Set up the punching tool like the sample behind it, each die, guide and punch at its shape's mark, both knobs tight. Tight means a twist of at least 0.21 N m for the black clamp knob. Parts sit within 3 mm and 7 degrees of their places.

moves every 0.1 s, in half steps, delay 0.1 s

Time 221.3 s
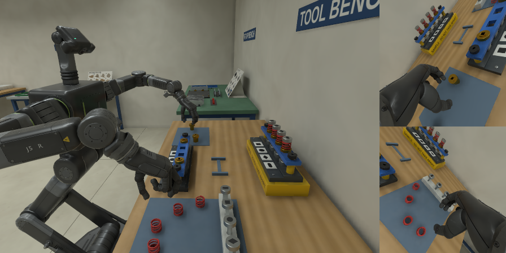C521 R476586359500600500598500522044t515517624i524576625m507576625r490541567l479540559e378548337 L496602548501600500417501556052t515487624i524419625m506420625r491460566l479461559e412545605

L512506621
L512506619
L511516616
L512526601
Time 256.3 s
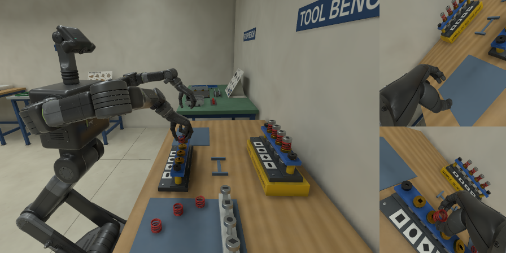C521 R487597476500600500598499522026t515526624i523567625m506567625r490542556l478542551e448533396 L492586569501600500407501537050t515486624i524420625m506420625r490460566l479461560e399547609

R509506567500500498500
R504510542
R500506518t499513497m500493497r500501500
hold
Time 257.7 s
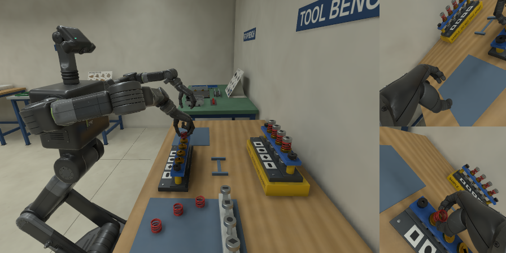C521 R489599489501600500598499522026t514526624i523567625m506567625r490543556l478542551e451535406 L492586569501600500407501537050t515486624i524420625m506420625r490460566l479461560e399547609

R496502499
R496504497
R496506497
R498506498
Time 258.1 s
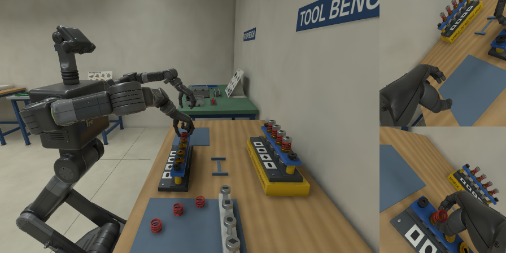C521 R488600489501600500598499522026t515526624i523567625m506567625r490543556l478542551e451536406 L492586569501600500407501537050t515486624i524420625m506420625r490460566l479461560e399547609

R498508498
R498506498
R496506499
hold
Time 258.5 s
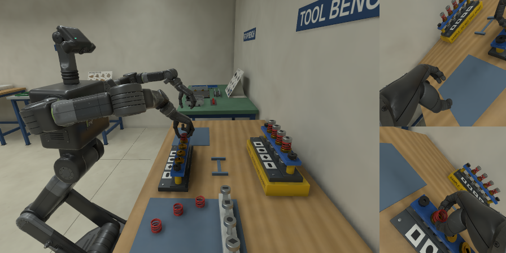C521 R488602489501600500598499522026t515526624i523567625m506567625r490543556l478542551e451537406 L492586569501600500407501537050t515486624i524420625m506420625r490460566l479461560e399547609

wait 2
Rt500507499i500497500m500497499
Rt501500500i500500501m500499500
Rt500499500i500501500m500501500
Rt500498500i500501499m500501500
Rt500498500i500502499m500502500
Rt500497500i500503500m500503500
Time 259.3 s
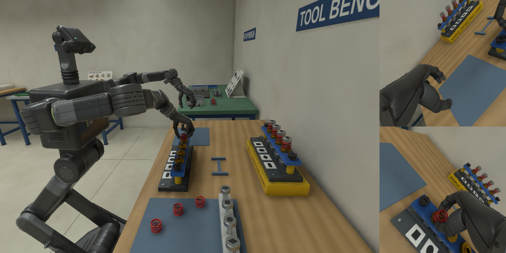C521 R488602489501600500598499522030t515523624i524568625m506569625r490543556l478542551e452537406 L492586569501600500407501537050t515486624i524420625m506420625r490460566l479461560e399547609

Rt500495500i500506500m500506500r500498503l500499503
Rr500497504
Ri500504500r500498506l501498506
Rl500499503
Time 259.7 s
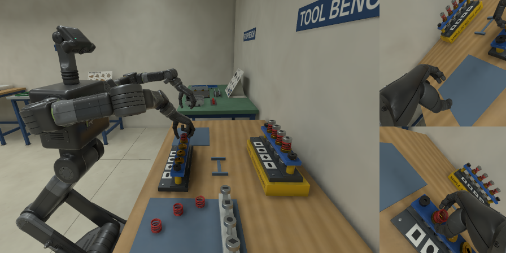C521 R488602489501600500598499522041t514519624i524574625m506575625r490540560l478541553e452537406 L492586569501600500407501537050t515486624i524420625m506420625r490460566l479461560e399547609

R499482496l500500503e498484502 Le500502500
R499458496r500500502l500500502e496472499
R495440476t501498500i500501500m500501500r500500502e487464478 Le498498498
R488440443r500500502e481468446
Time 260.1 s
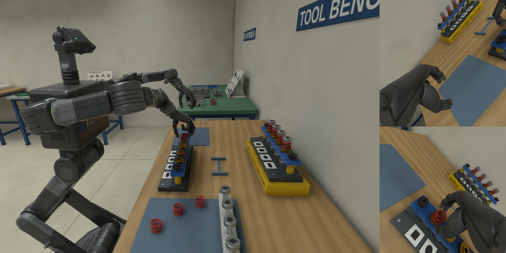C521 R488597489501600500598499522042t514518624i524576625m506576625r490540564l478540558e450533404 L492586569501600500407501537050t515486624i524420625m506420625r490460566l479461560e399546609

R484460409m500501500r500500502l501500501e472478415
R481484392e467492402
R480502384e460504396
R481508386l500499501e454510399
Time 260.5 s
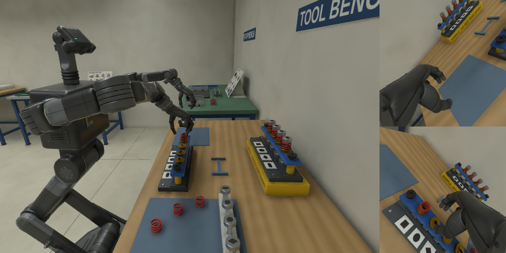C521 R485591471502600500598498522045t515517624i524576625m506577625r490540566l479540559e444530385 L492586569501600500407501537050t515486624i524420625m506420625r490460566l479461560e399546609

R481510388e446512400
R479510388e439514405
R479514386e431516406
R481512386e424518411
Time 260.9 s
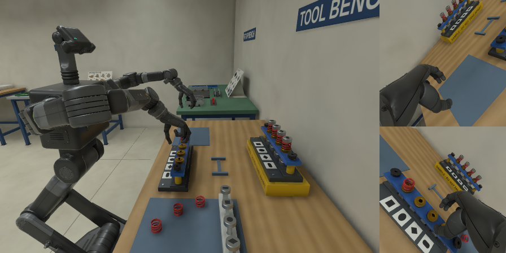C521 R481593448502600500598498522045t515517624i524576625m506577625r490540566l479539560e431533365 L492586569501600500407501537050t515486624i524420625m506420625r490460566l479461560e399547609

R481510386e416518416
R480510384500500502500
R481508386
R481510386
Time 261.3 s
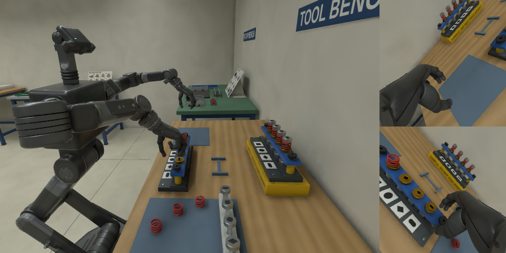C521 R478596426501600501597499522045t515517624i524576625m506577625r490540566l479539560e414538349 L492586569501600500407501537050t515486624i524420625m506420625r490460566l479461560e399546609

R480512384
R481510386
R481510386
R483512387
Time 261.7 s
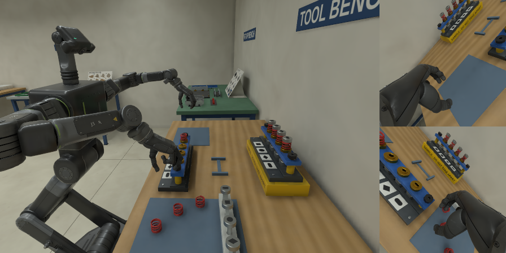C521 R474598403501600501597499522045t515517624i524576625m506577625r490540566l479539560e393545340 L492586569501600500407501537050t515486624i524420625m506420625r490460566l479461560e399546609

R483514389
R483518387
R482532399
R485554421
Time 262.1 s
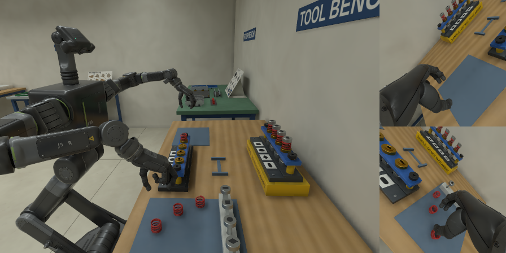C521 R470601381501600501598499522045t515517624i524576625m506577625r490540566l479539560e377550337 L492586569501600500407501537050t515486624i524420625m506420625r490460566l479461560e399546609

R491566449
R497562476
R501542494
hold
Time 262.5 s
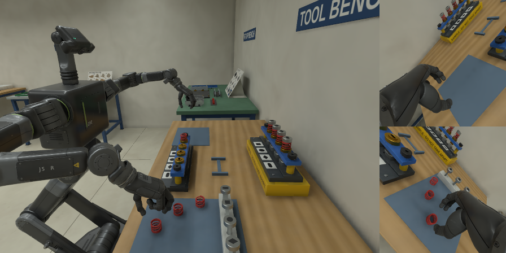C521 R469613372501600501597499522045t515517624i524576625m506577625r490540566l479539560e375552336 L492586569501600500407501537050t515486624i524420625m506420625r490460566l479461560e399546609

R500504500
hold
hold
hold
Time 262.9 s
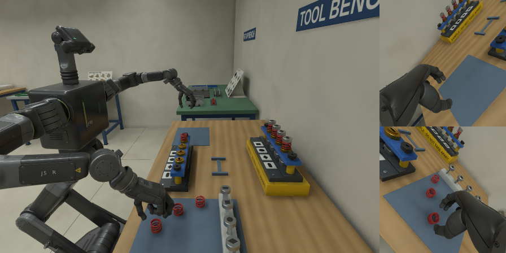C521 R469615372501600500597499522045t515517624i524576625m506577625r490540566l479539560e375552336 L492586569501600500407501537050t515486624i524420625m506420625r490460566l479461560e399546609

hold
R504498501
hold
hold
R500500500
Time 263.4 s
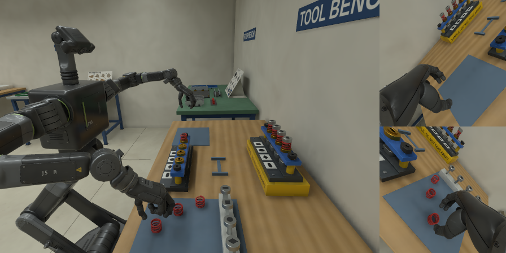C521 R469615372501600500598499522045t515517624i524576625m506577625r490540566l479539560e375552336 L492586569501600500407501537050t515486624i524420625m506420625r490460566l479461560e399546609

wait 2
R498508500
R498520500
R498530500
R500534500
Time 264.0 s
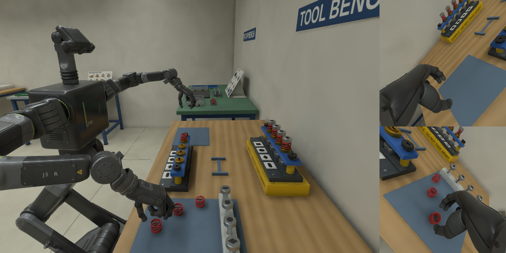C521 R469618372501600500597499522045t515517624i524576625m506577625r490540566l479539560e376552336 L492586569501600500407501537050t515486624i524420625m506420625r490460566l479461560e399546609

R500532500
R500526500
R500516500
R500510500
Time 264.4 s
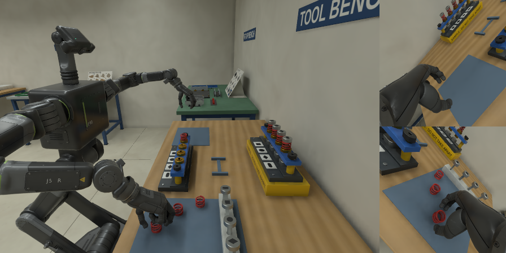C521 R469624372501600501598499522045t515517624i524576625m506577625r490540566l479539560e377553337 L492586569501600500407501537050t515486624i524420625m506420625r490460566l479461560e399546609

hold
hold
hold
Rt500506500i500495500m500494500
Rt500511500i500490500m500489500
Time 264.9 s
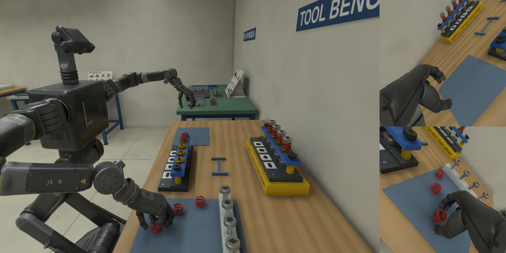C521 R469624372501600500597499522042t515518624i524575625m506575625r490540566l479539560e378553337 L492586569501600500407501537050t515486624i524420625m506420625r490460566l479461560e399546609

Rt500512500i500489500m500488500
Rt500502499i500500501m500499499
Rt500506498i500500499m500499498r500500499l500500499
Rt501511497i499497499m500496498r500500497l501500497
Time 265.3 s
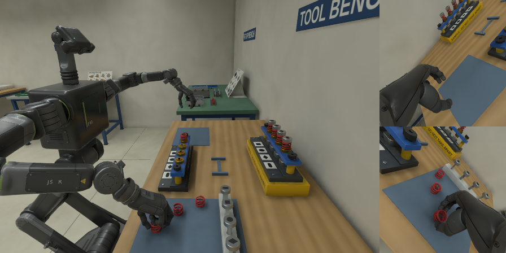C521 R469624372501600500597499522029t515525624i524569625m506569625r490540566l479539559e378553337 L492586569501600500407501537050t515486624i524420625m506420625r490460566l479461560e399546609

Rt501512497i499494498m500494498
Ri499494499m500493498r500500497l501501497
Rt501511498i499494499m500493498r500500497
Rr500500497l500500498
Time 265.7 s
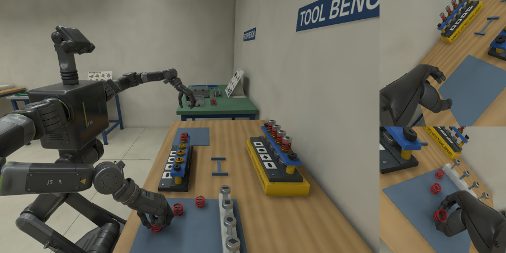C521 R469624372501600500597499522027t515526624i523568625m506568625r490540562l479540556e378553337 L492586569501600500407501537050t515486624i524420625m506420625r490460566l479461560e399546609

Rr500500497l500500498
R500496500
R500486500r500501497l500501498
R500470500
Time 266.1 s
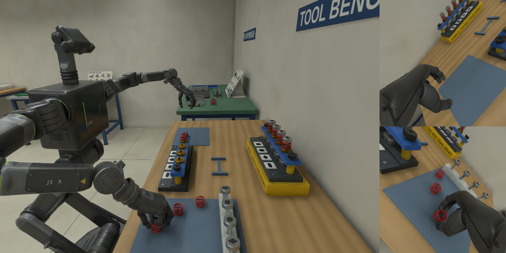C521 R469623372501600500597499522027t515526624i523568625m506568625r491540559l479540553e377553337 L492586569501600500407501537050t515486624i524420625m506420625r490460566l479461560e399546609

R500460500
R500456500t500512497r499501499l500501499
R500462500
R500480500500500502500
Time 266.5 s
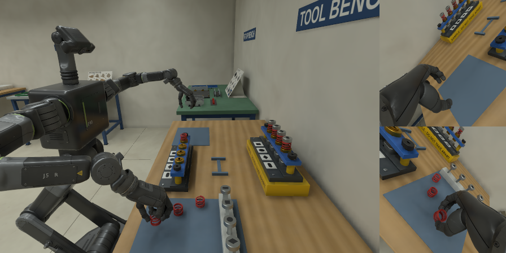C521 R469616372501600500598499522027t515526624i523568625m506568625r490541557l478541552e375552336 L492586569501600500407501537050t515486624i524420625m506420625r490460566l479461560e399546609

Rr500501499l500501499
hold
hold
R500472500
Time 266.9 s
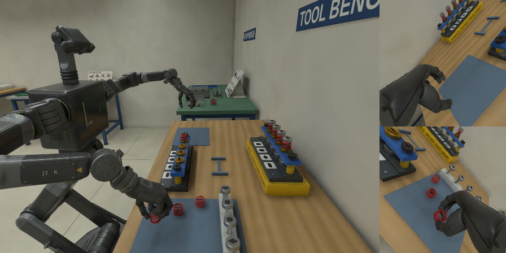C521 R469615372500600500597500522027t515526624i523568625m506568625r490542556l478542551e376552336 L492586569501600500407501537050t515486624i524420625m506420625r490460566l479461560e399546609

R500442502
R505416522
R508414545
R515434579
